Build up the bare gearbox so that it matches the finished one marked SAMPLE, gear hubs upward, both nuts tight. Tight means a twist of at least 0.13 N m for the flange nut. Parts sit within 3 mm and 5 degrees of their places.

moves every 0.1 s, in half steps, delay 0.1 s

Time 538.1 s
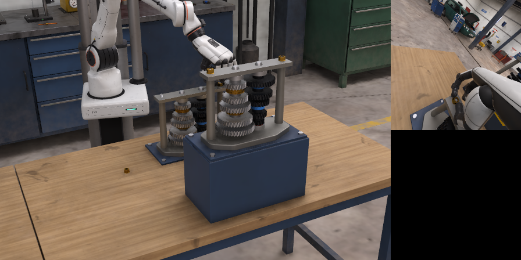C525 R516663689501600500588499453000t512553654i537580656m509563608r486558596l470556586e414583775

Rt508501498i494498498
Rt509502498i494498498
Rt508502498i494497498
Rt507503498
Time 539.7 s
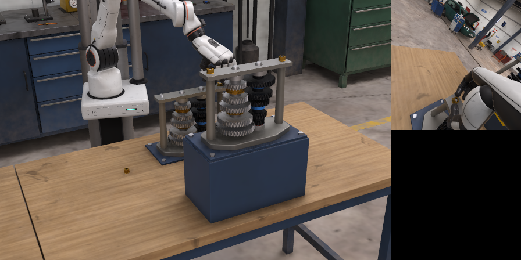C525 R516663689501600500588499453012t524542654i525589656m509563608r486558596l470556586e414583775

Rt500506500i500495500
hold
Ri500495500
Rt500498500i500495500
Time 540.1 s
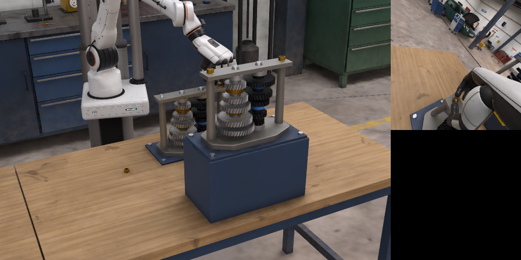C525 R516663689501600500588499453006t524547654i525586657m509562606r486557594l470556585e414583775

Rt501505497i501493496m500500498r500500498l501500498
Rt502514493i503486492m500499495r500500496l501500496
Rt503520490i504481488r500500496
Rt502517493i503483491m500500495r500500496l501501496
Rt502518493i503482491m500500495r500500496l501501496
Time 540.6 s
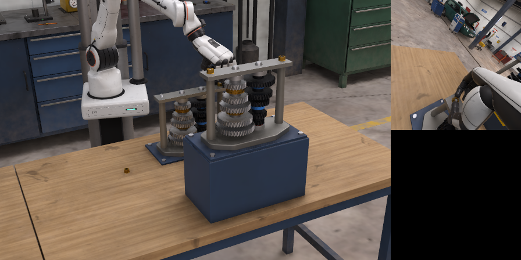C525 R516663689501600500588499453002t524549653i526583656m509561601r486557591l470556581e414583775

Rt503520491i504480489m500500496r500500496
Rm500500496r500501496l500500497
Rm500500496r500501496l500500497
Rm500500496r500501496l500501497
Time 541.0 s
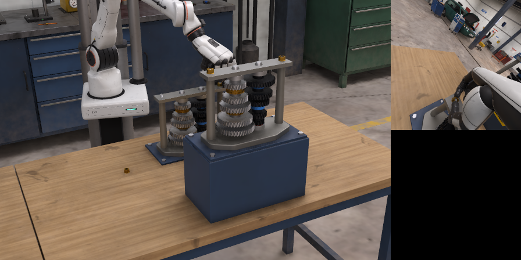C525 R516663689501600500588499453001t525550653i527583656m509561596r486557586l471557577e414583775

Rm500501496r499501496l500501497
hold
Rm500502498r499502498l499501499
hold
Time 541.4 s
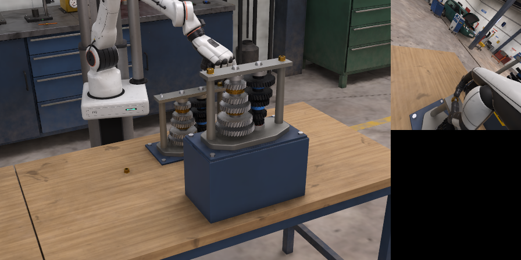C525 R516663689501600500588499453002t525550653i528583656m509563590r486558580l469558573e414583775

hold
R499498501r500502499l501501499
hold
hold
hold
hold
hold
hold
R497498503
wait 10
R497498500500504500500
R497498500500508500500
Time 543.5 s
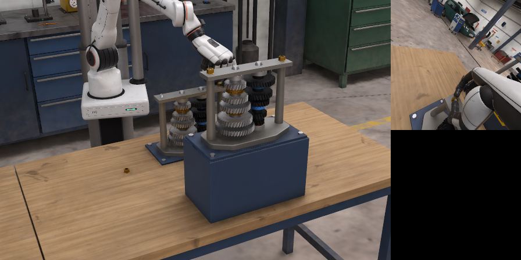C525 R516663689501600500588499453002t525550653i528583657m509563589r486561579l469560572e414583775

R497498503500508500500
R497498503500508500500
R497498500500508500500
R497498500500508500500
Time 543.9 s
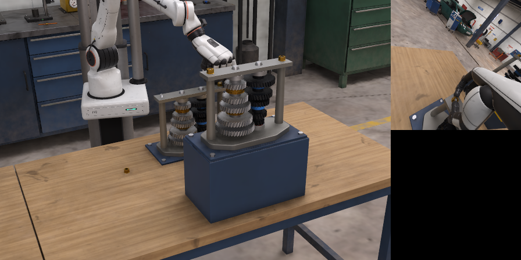C525 R516663689501600500585499448002t524550653i528583657m509563589r486561579l469560572e414583776

R497498500500508500500
R497498500500508500500
R497498500500508500500
R497498500500508500500
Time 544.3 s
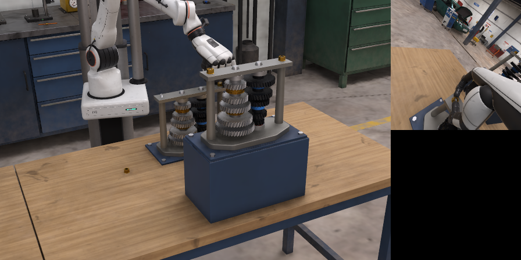C525 R516663689501600500582499443002t523550653i529583657m509563589r486561579l469560572e414582777

R497498500500508500500
R497498500499508501500
R497498500499508501500
R497498500500508500500
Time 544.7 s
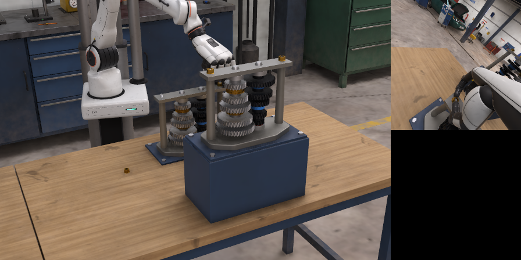C525 R516663689501600500579499438002t523550653i529583657m509563589r486561579l469560572e414582778

R497498500500508500500
R497498500500508500500
R496498499500508500500
R496498499500506500500
